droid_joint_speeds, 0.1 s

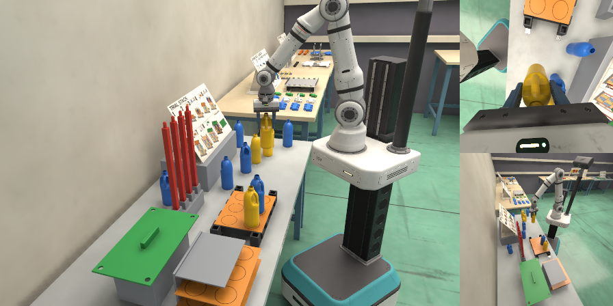R joints 52 8 134 -1 38 73, 274 -278 297, -1 0 -100, 82 -57 0, 54. Torso joints 549. Base. Camera 1151 886 868, -45 -78 -43, -85 52 -5

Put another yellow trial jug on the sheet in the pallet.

[-0.27, 0.00, 0.01, 0.06, -0.04, -0.46, 0.54, 0.000, 0.000, 0.000, 0.00]
